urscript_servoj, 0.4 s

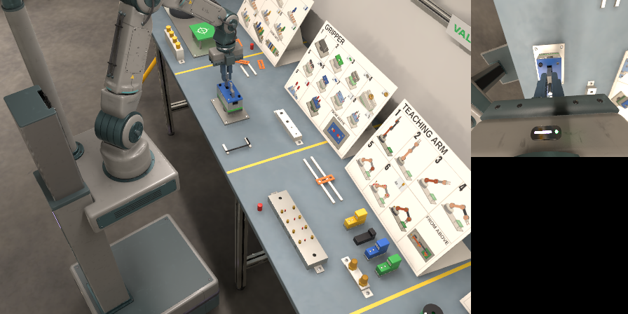R joints -29 24 -18 109 8 50 108, 514 109 136, -1 -2 -100, 98 -21 0, 9. Torso joints 526. Base. Camera -222 -993 1160, 39 55 -74, 82 -58 0
servoj([-0.4991, 0.4117, -0.3162, 1.8951, 0.1409, 0.8675, 1.8928])
rq_move(234)
set_torso([0.526])
set_base([0.000, 0.000, 0.0000])

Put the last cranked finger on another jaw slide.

servoj([-0.4972, 0.4263, -0.3124, 1.9052, 0.1473, 0.8435, 1.8895])
rq_move(254)
set_base([0.000, 0.000, 0.0001])
